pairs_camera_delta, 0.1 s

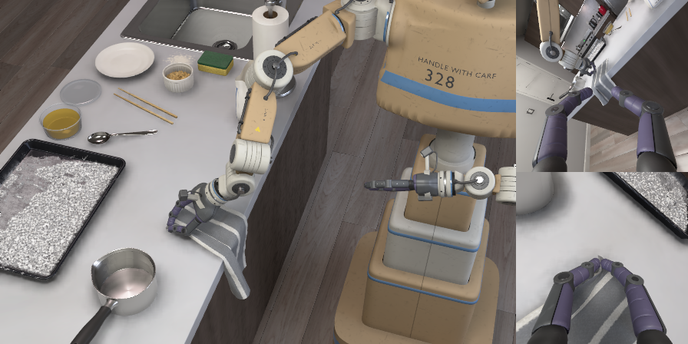R -203 124 1735, -70 48 53, -23 -85 47, 0, tips 0 -9 148, 0 5 148. L 263 32 1665, -96 3 29, 29 10 95, 28, tips 0 22 146, 0 -22 147. Camera 2239, -2 -71 -71

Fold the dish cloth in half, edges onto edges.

R: position x=-32 y=-10 z=+14 rotation rx=-0.5 ry=-2.0 rz=-0.1 thumb thumb_x=+0 thumb_y=+36 thumb_z=-24 index index_x=+0 index_y=-47 index_z=-39 | L: position x=+0 y=+0 z=+0 grip=+1 thumb thumb_x=+0 thumb_y=+0 thumb_z=+0 index index_x=+0 index_y=+0 index_z=+0
